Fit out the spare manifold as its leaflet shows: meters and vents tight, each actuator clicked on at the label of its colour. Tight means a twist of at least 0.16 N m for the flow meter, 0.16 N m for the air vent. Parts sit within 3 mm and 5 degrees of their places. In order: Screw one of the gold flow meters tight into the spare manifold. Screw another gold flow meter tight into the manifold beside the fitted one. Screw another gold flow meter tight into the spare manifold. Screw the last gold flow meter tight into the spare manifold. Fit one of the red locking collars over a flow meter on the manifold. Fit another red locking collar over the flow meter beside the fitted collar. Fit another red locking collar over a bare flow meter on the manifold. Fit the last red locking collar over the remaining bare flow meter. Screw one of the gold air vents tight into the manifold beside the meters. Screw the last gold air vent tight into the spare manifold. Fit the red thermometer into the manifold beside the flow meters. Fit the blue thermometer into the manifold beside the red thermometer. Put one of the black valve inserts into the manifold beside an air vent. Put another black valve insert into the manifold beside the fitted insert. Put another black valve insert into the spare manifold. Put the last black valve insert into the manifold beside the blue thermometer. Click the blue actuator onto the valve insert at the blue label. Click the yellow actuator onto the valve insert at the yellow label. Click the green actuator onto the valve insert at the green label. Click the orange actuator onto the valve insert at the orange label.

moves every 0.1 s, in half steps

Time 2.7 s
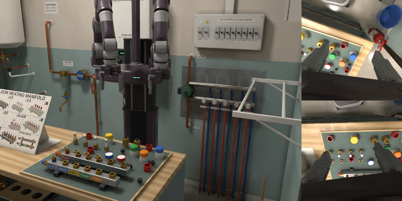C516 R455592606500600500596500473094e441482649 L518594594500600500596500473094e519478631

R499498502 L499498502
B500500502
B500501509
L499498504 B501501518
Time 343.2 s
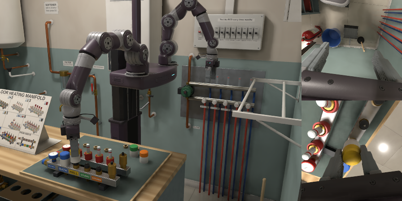C516 R430634507500600500525500403038e452526549 L600594679500600500550500587094e564478689

hold
R500502500
R501508498
R502512501
R501514503
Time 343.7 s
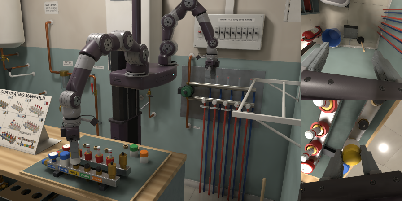C516 R430635506500600500525500403038e452528548 L600594679500600500550500587094e564478689

R499514502
R500512500
R502508501
R502508501
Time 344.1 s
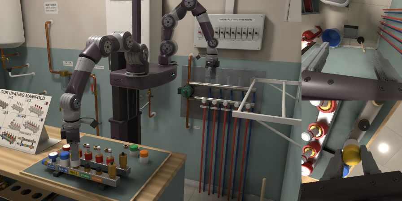C516 R430637506500600500525500403038e452530548 L600594679500600500550500587094e564478689

hold
hold
R502504501
R502500501
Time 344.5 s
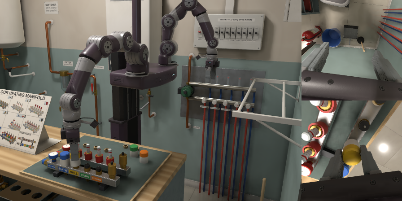C516 R430637506500600500525500403038e452530548 L600594679500600500550500587094e564478689

hold
R502498501
hold
R503500503
R503502503
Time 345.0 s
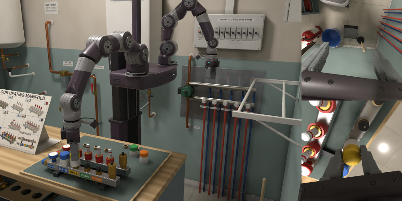C516 R430637506500600500525500403038e452529548 L600594679500600500550500587094e564478689

R503504503
R503506503
hold
hold
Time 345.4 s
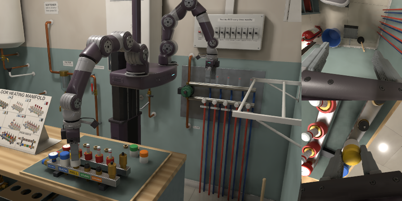C516 R430637506500600500525500403038e452530548 L600594679500600500550500587094e564478689

R501504503
R500500504
hold
R503498503
hold
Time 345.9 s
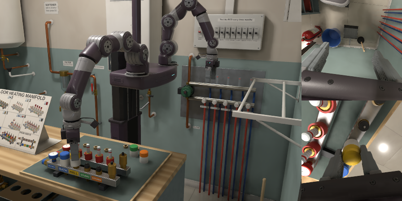C516 R430637506500600500525500403038e452529548 L600594678500600500550500587094e564478689

R501498503
R499500502
R499502502
R499502502
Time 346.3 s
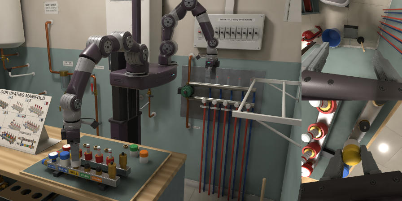C516 R430638506500600500525500403038e452530548 L600594679500600500550500587094e564478689

R499502502
hold
hold
hold
R501504503
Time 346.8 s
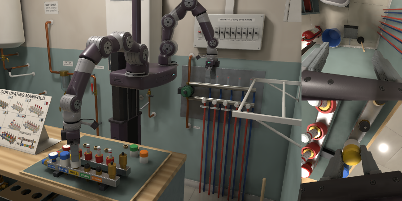C516 R430639506500600500525500403038e452530548 L600594679500600500550500587094e564478689

R501508503
R501510503
R501508503
hold
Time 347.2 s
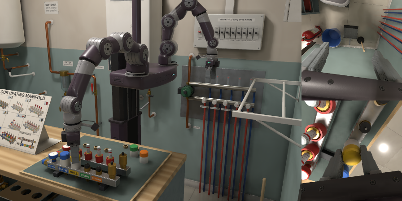C516 R430641506500600500525500403038e452532547 L600594679500600500550500587094e564478689

R499504502
hold
hold
R499504502500500500515
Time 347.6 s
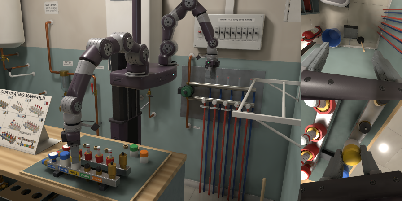C516 R430641506500600500525500403038e452532547 L600594679500600500550500587094e564478689

R499504502500500500514
hold
hold
R503490503
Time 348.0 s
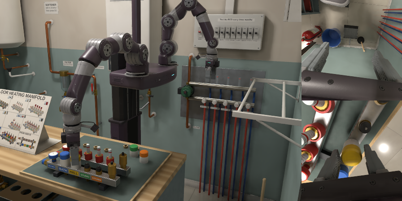C516 R430642506500600500525500403052e452533547 L600594678500600500550500587094e564478689

R501478503
R504462501
R507448505500498500500
R519442518500494500500
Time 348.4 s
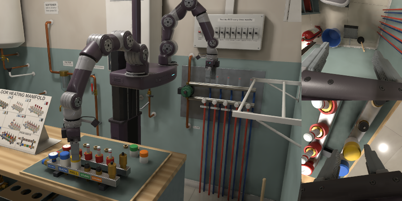C516 R430635506500600500525500403052e453526548 L600594678500600500550500587094e564478689

R539448538500490500500
R563464560500486500505
R584480578500482500500
R596494591501478498500
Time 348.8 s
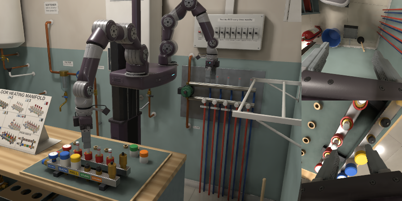C516 R442627517499600499534499406057e459512553 L600594679500600500550500587094e564478689

R601506595503476499500
R602520593503476499500
R601530591503476499500
R598536592501476498503
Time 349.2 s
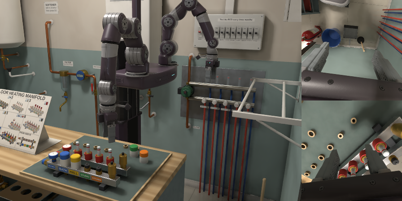C516 R463631536499600500550500413057e469507556 L600594679500600500550500587094e564478689

R597538594501476498500
R589540589500478500496
R575542573500482500500
R557538553501486498500
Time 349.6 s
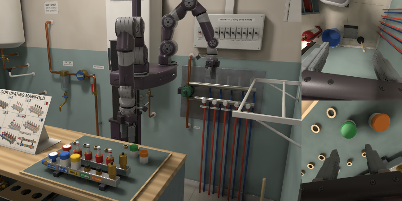C516 R481639552499600499562500422056e482512555 L600594679500600500550500587094e564478689

R535532537501490498500
R518524520
R507516509501498498500
hold
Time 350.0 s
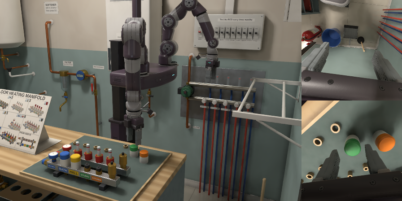C516 R486645557500600500566500425056e486518553 L600594679500600500550500587094e564478689

R499502502
hold
hold
hold
R500508500
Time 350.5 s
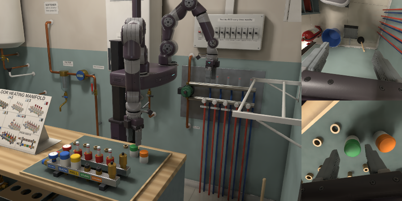C516 R486645557500600500566500425056e486518553 L600594679500600500550500587094e564478689

R500520500
R500530500
R500534500
R500528500
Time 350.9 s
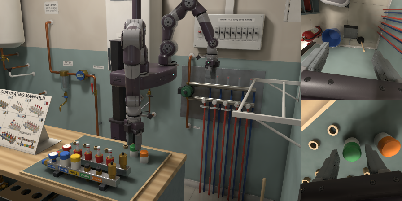C516 R486651557500600500566500425056e486524551 L600594679500600500550500587094e564478689

R499518502500500500460
R499508502500500500460
R499502502500500500460
R499500502498500499490
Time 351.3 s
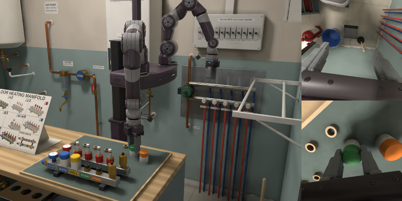C516 R486654557500600500566500425039e486527550 L600594679500600500550500587094e564478689

R499498502500500500490
R499488502500500500490
R498474499
R493454491500502500500
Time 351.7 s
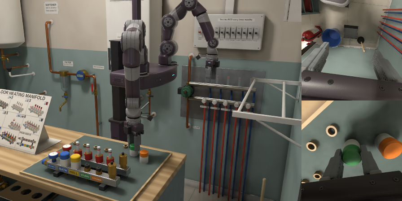C516 R486651557500600500566500425038e486524551 L600594678500600500550500587094e564478689

R484436479500506500500
R469422458500510500500
R453418442500514500500e464424516 Le498500499
R440426426502518501500e460440517
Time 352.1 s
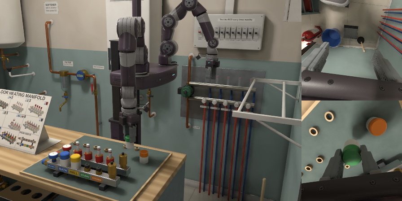C516 R480637549500600500561499421038e481510555 L600594679500600500550500587094e564478689

R432438413502520501500
R427444404500522500500
R423448403499522502500
R424456401499524502500
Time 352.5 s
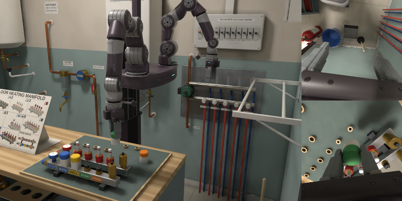C516 R466625530500600501548500412038e472503556 L600594679500600500550500587094e564478689

R423464399499524502500
R423476399497522501500
R423488403497522501500
R436508421497520501500
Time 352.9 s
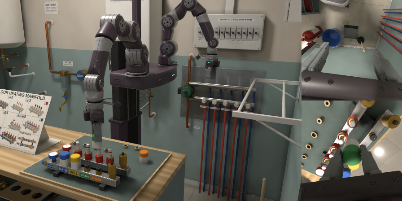C516 R450620509500600501533501406038e465510551 L600594678500600500550500587094e564478689

R452526439497514501500
R475544465497508501500
R489552483497504501500
R499546497
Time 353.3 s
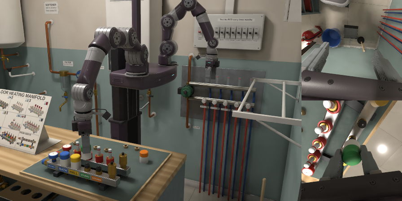C516 R443628500500600501526501403038e461522546 L600594678500600500550500587094e564479689

R501534503
R503520503
R503512503
hold
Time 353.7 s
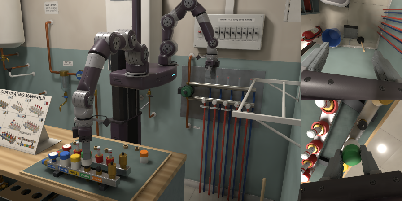C516 R443633500500600500526500403038e461526545 L600594679500600500550500587094e564479689

hold
hold
R499502504
R499506504
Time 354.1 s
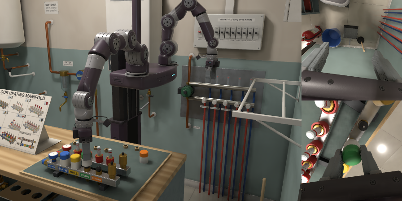C516 R443634500500600500526500403038e460526545 L600594679500600500550500587094e564479689

R499512502
R501514503
R501514503
R501512503
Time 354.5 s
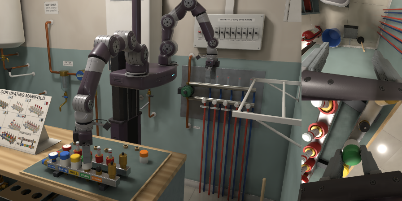C516 R443638500500600500526500403038e460529545 L600594678500600500550500587094e564479689

R499508502
R499504502
hold
hold
R501498503
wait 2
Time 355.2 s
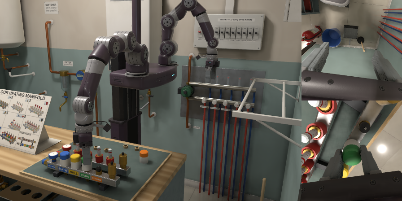C516 R443639500500600500526500403038e460530544 L600594679500600500550500587094e564479689

R501504503
R500510504
R499510504
R499506504
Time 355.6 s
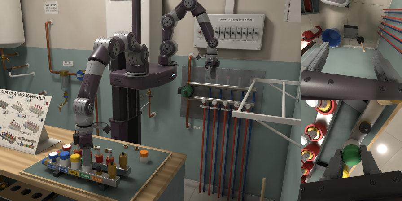C516 R443641500500600500526500403038e460532544 L600594679500600500550500587094e564478689

hold
R499504504
hold
hold
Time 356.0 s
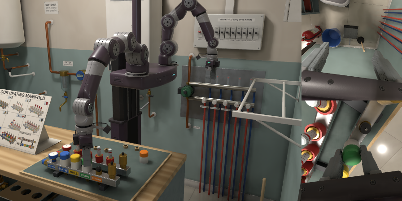C516 R443641500500600500526500403038e460532544 L600594679500600500550500587094e564478689

R499504504500500500514
hold
hold
hold
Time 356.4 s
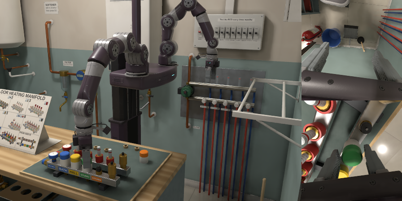C516 R442642500500600500526500403052e460533544 L600594678500600500550500587094e564479689

R501490503
R501480503
R503466503
R505454504
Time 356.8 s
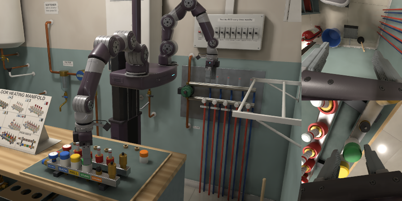C516 R443637501500600500526500403052e460529545 L600594679500600500550500587094e564479689

R520450516500496500500
R539452532500488500500
R566462552500482500505
R586474568500476500500
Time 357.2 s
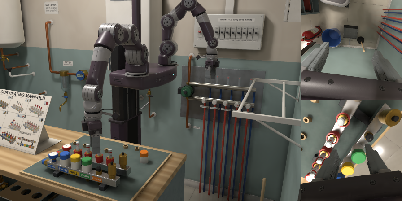C516 R453628508500600499535499406057e465517548 L600594679500600500550500587094e564479689

R599486577503472499500
R604494581503470499500
R603504583503472499500
R603514583501472498500
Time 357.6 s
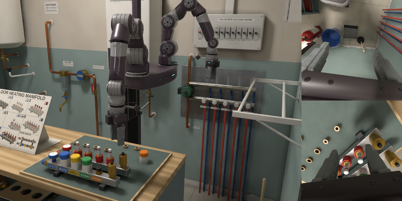C516 R474628524499600500553500415057e477508552 L600594679500600500550500587094e564478689

R604526581501472498503
R601536578501472498500
R589546570501476498500
R572554554501480498496
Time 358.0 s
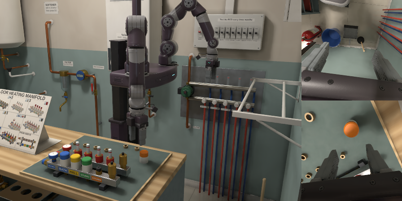C516 R493636539500600500567500426060e491509553 L600594679500600500550500587094e563478689

R549552535502486501500e543548499 Le502500501
R525540518e525540507 Le504500501
R510526508500498500500e509528510 Le504500501
R504516506e504518508 Le504500501
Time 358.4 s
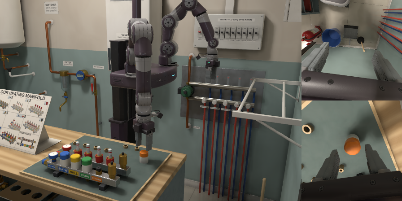C516 R498644542500600500571501429056e497518553 L600594678500600500550500587094e564478689

hold
R499502502
hold
hold
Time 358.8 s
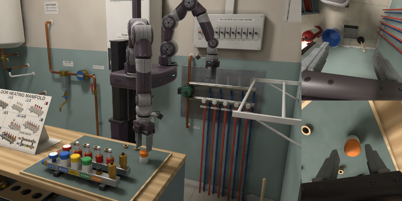C516 R499645542500600500571500429056e497519554 L600594679500600500550500587094e564478689

hold
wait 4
R499510502
R499522502
R499532504
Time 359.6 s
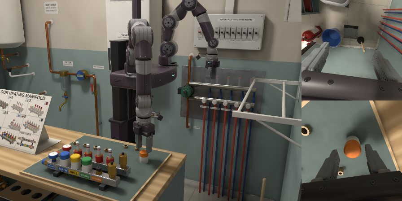C516 R499648542500600500571500429056e497521553 L600594679500600500550500587094e564478689

R499532502
R499526502
R499516502498500499460
R499508502498500499460
